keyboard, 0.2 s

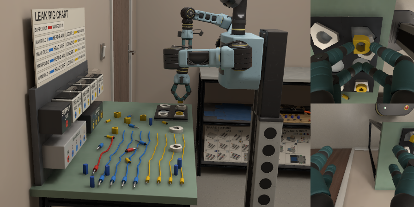R 182 271 2168, 0 100 0, -7 0 -100, 98, tips 19 -56 132, 19 57 132, -19 57 132, -19 -57 132. L 139 474 1916, -2 100 0, 100 3 -8, 22, tips 19 19 130, 19 -20 131, -19 -6 126, -19 6 126. Base. Camera 542, 0 25 97, 100 -2 0

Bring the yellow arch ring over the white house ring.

R> a11 f40 w4 x17 thumb 0 7 -1 index 0 -6 0 middle 0 -6 0 ring 0 6 0 L> a9 r10 s24 q2 x15
